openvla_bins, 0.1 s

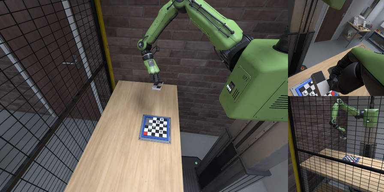R 71 -88 807, 11 78 61, 30 56 -77, 5, tips 15 37 125, 24 56 126, 6 59 126, -10 40 63. Base. Camera 803, 0 -74 -67

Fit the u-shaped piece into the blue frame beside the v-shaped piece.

126 129 127 129 128 127 0 128 128 128 128 128 128 128 128 128 128 128 128 128 128 137
